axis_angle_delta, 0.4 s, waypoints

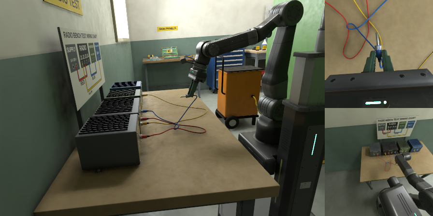R 90 424 143, -3 34 -94, 100 8 0, 15. Base. Camera -857 632 414, 94 -6 -33, -9 -99 -6

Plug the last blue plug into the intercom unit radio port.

position: 15.1 2.1 -3.3; rotation: -0.11 -0.08 -0.99 4.4; gripper: 0.0
base: 0.0 0.0 0.0
